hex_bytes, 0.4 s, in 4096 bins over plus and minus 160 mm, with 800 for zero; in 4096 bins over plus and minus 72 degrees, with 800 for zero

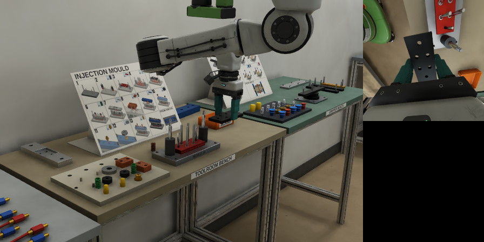R 162 434 1487, 0 100 1, -75 -1 66, 56. Base. Camera 570, 1 30 96, 100 -2 0

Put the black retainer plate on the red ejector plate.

BCEAD667280080080084A800800800
